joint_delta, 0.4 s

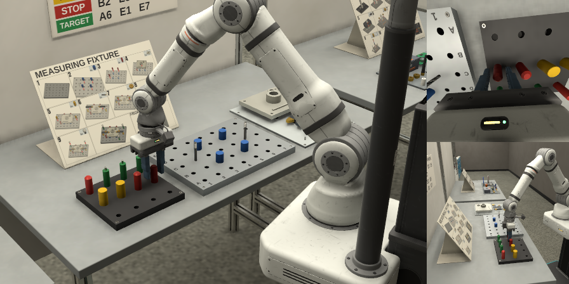R joints -7 36 107 1 38 21, 573 66 53, -1 1 -100, 26 97 0, 36. Torso joints 535. Camera -390 1185 949, 49 -72 -48, -83 -56 0

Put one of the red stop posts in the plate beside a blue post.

R500500499500501500464
